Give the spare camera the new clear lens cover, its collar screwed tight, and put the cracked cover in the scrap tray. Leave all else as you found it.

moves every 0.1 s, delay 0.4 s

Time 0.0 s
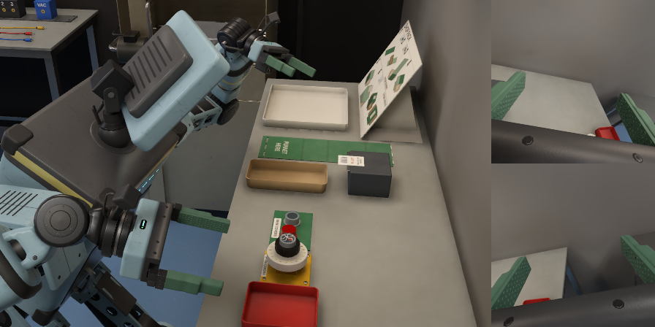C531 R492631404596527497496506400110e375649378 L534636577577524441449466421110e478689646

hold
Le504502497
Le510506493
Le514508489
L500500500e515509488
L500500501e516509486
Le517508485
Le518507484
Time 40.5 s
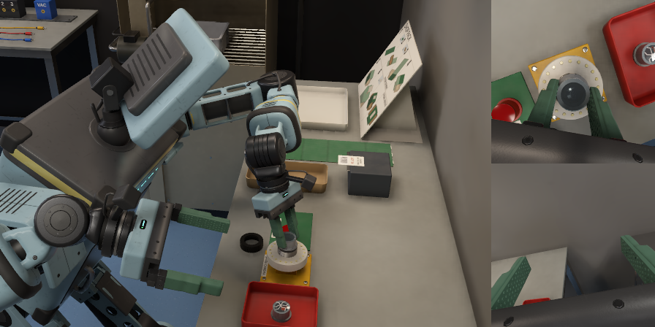C531 R492631404596527497496506400110e375649378 L521704500524594478433499426035e520654590

hold
L496484504500492502516
L491471509500483505500
L482476519500474507500
L473490530501467510500e494486513
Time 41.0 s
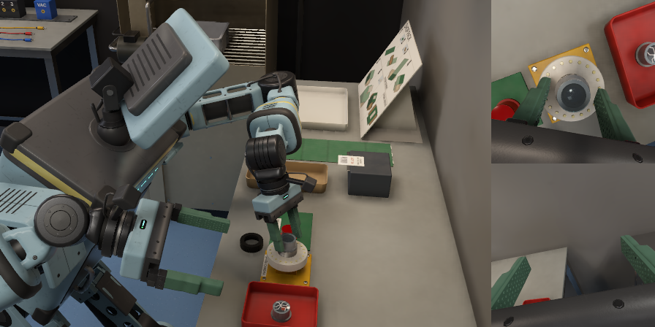C531 R492631404596526497496506400110e375649378 L521705500524595478433500426054e520654589

L469500534502464511500
L469507533502463511500
L473519528502462511500
L480530521502463511500
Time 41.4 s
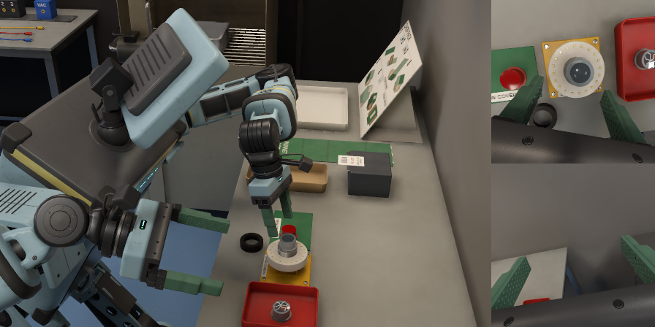C531 R492631404596526497496506400110e375649378 L516696507522597485458496409070e519649590

L488536512501465511500e502517506
L494535505501469510500e503517503
L498522501501482506500e502510500
hold
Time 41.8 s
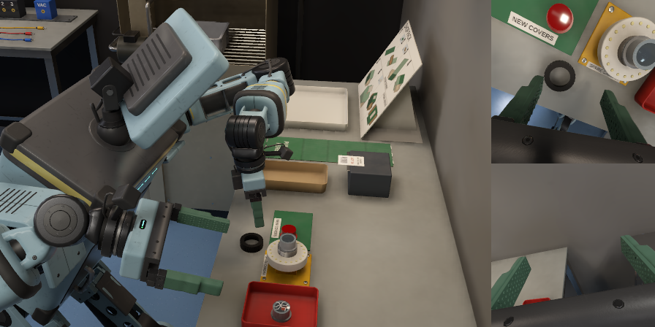C531 R492631404596526497496506400110e375649378 L503703521509600498522496402070e517650598

hold
hold
L500513500500500500497
L499524500
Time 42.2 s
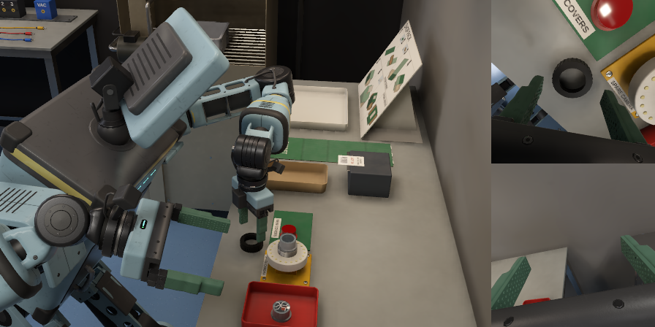C531 R493632404596527497496506400110e375649378 L501714522500600500549500413070e518654598

L499524500
L500518500
L500510500
L500503500
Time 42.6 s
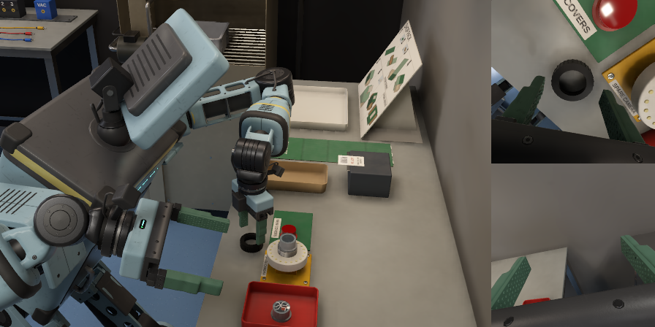C531 R492631404596526497496506400110e375649378 L501717522500600500549500413067e518655598

hold
L500500500500500500460
L500500500500500500460
L500500500500500500460
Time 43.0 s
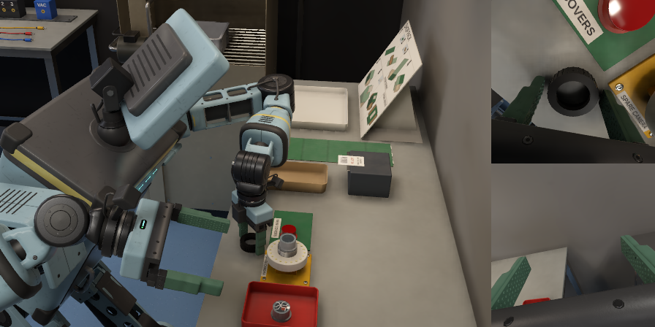C531 R492631404596527497496506400110e375649378 L501723522500600500549500413067e519660598

L500500500500500500490
L500500500500500500490
L500500500500500500490
hold
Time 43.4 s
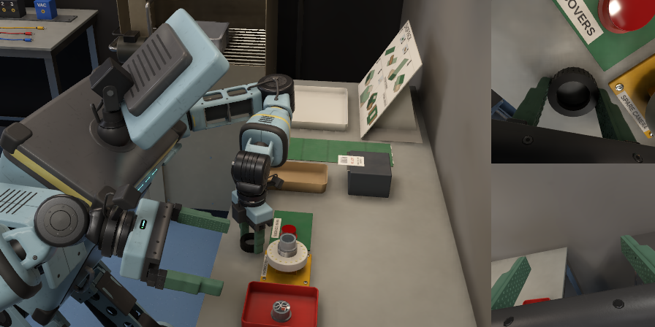C531 R492631404596527497496506400110e375649378 L501723522500600500549500413054e519660598

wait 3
L500485500500496500500
L500469500500492500500
L500460499500488500500e496477501
L502458498500484500500e495474499
L506458493500482500500
L512463487500482500500
L521476478501483501500
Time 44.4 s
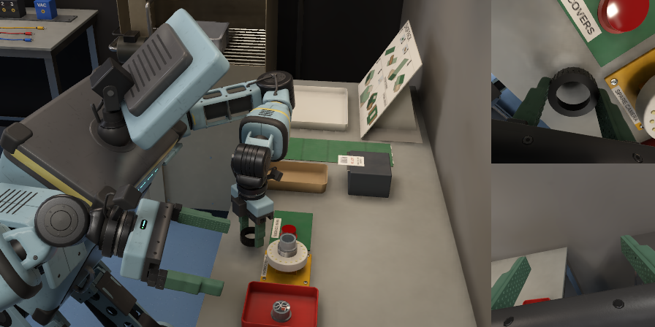C531 R492631404596526497496506400110e375649378 L501717522500600500554500416054e518657598

L527489472500483501500
L530497469500482500500
L530501469500482499500
L524505475500485499500
